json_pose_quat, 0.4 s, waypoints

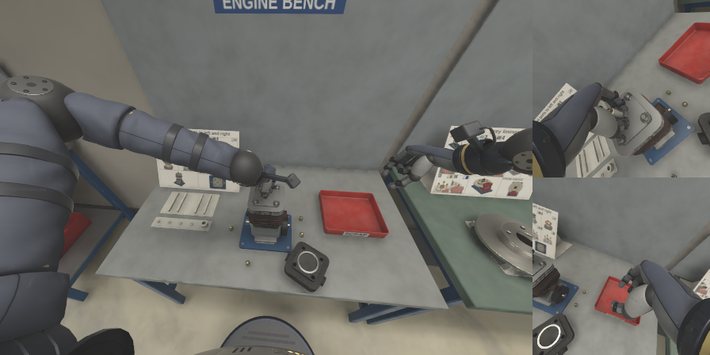R 479 -290 371, 0 39 -92, 100 0 0, 17, tips 15 24 124, 15 69 125, 7 44 74, -10 40 66, -21 39 59. L 494 34 261, 0 0 -100, -97 23 0, 13, tips 15 -34 123, 24 -61 125, 6 -63 125, -10 -40 60, -21 -39 55. Base. Head 5 46. Camera 131 6 704, 70 6 -72, 8 -100 0
{"right": {"position": [0.479, -0.290, 0.371], "rotation": [0.143, -0.693, -0.692, -0.142], "gripper": 0.017, "thumb": [0.015, 0.024, 0.124], "index": [0.015, 0.069, 0.125], "middle": [0.007, 0.044, 0.074], "ring": [-0.010, 0.040, 0.066], "little": [-0.021, 0.039, 0.059]}, "left": {"position": [0.494, 0.034, 0.261], "rotation": [0.002, 0.620, -0.784, 0.001], "gripper": 0.013, "thumb": [0.015, -0.034, 0.123], "index": [0.024, -0.061, 0.125], "middle": [0.006, -0.063, 0.125], "ring": [-0.010, -0.040, 0.060], "little": [-0.021, -0.039, 0.055]}, "base": [0.000, 0.000, 0.000], "head": [0.083, 0.798]}

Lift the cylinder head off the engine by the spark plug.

{"right": {"rotation": [0.143, -0.694, -0.692, -0.141]}, "left": {"position": [0.495, 0.035, 0.272], "rotation": [-0.005, 0.623, -0.782, 0.010], "gripper": 0.000, "thumb": [0.018, -0.061, 0.112], "index": [0.022, -0.048, 0.120], "middle": [0.005, -0.049, 0.118], "ring": [-0.010, -0.041, 0.057], "little": [-0.021, -0.041, 0.053]}}
